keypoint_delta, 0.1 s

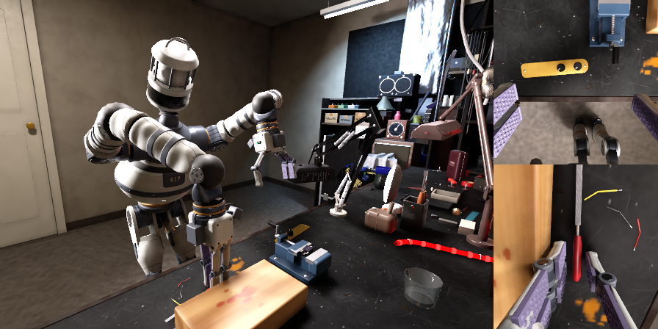R -63 349 458, 5 100 -4, -74 7 67, 23. L 88 207 701, 17 97 -19, -74 0 -67, 120. Camera 374, 0 22 98, 100 -2 0

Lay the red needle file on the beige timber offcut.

R501504500499500499500500500 L500500500500500500500500500
